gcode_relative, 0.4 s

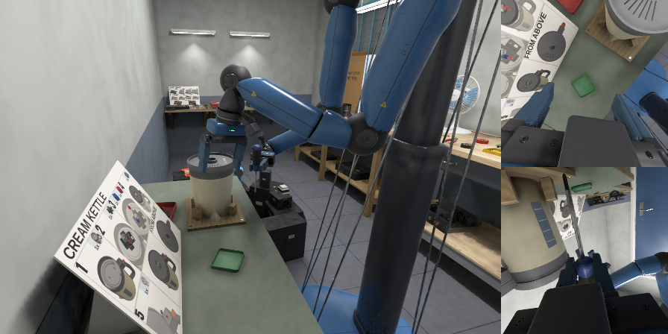R 354 -193 158, 39 92 -5, -92 39 0, 27. L 487 64 263, 20 -7 -98, -86 -48 -14, 93. Base. Camera 480 739 507, -10 -93 -35, -99 11 1

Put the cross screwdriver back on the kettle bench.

T1 G91 G1 X0.0 Y0.0 Z0.0 A0.0 B0.0 C0.0 S0.0
T2 G91 G1 X4.6 Y16.0 Z-1.2 A-0.4 B-0.1 C3.3 S93.1
